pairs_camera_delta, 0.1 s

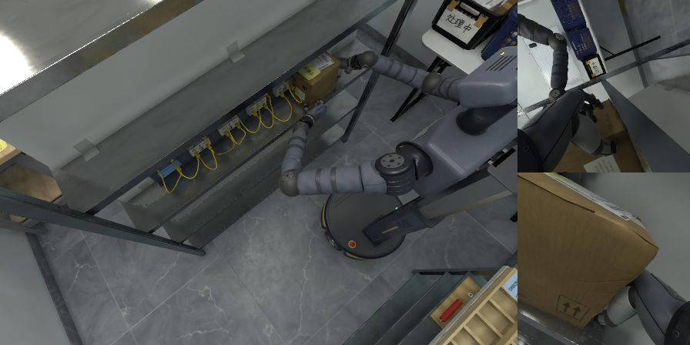R 355 -488 1334, -23 39 89, -66 -73 15, 32, tips 14 14 124, 15 79 126, 6 44 75, -10 40 66, -21 39 60. L 272 -334 1286, -9 -74 66, -99 14 2, 46, tips 16 -5 124, 15 -89 126, 7 -44 74, -10 -40 67, -21 -39 60. Base. Camera 2026, -8 -36 -93

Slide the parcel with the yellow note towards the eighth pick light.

R: position x=-7 y=+9 z=-2 rotation rx=-0.5 ry=-0.6 rz=-0.8 grip=-3 thumb thumb_x=+7 thumb_y=-1 thumb_z=+0 index index_x=+4 index_y=-7 index_z=-1 middle middle_x=+0 middle_y=+1 middle_z=-1 ring ring_x=+0 ring_y=+0 ring_z=+0 little little_x=+0 little_y=+0 little_z=+0 | L: position x=+3 y=-4 z=+0 rotation rx=+0.4 ry=+0.5 rz=+0.9 grip=-15 thumb thumb_x=-2 thumb_y=-13 thumb_z=+0 index index_x=+0 index_y=+0 index_z=+0 middle middle_x=-1 middle_y=+0 middle_z=+0 little little_x=+0 little_y=+0 little_z=-1 | base forward=+0 left=+0 turn_left=+0.0
